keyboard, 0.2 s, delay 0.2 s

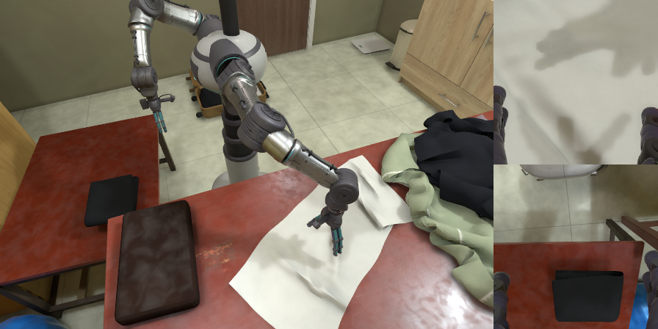R -346 611 782, 0 100 0, 29 0 -96, 83, tips 0 -50 96, 8 49 97, -8 49 97. L 144 677 354, -18 96 -20, -56 7 83, 83, tips 0 50 96, 8 -50 97, -8 -50 97. Camera 1472, -6 74 67, 100 8 0

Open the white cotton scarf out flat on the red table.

L> a35 f1 s33 k2 q5 j3 x1
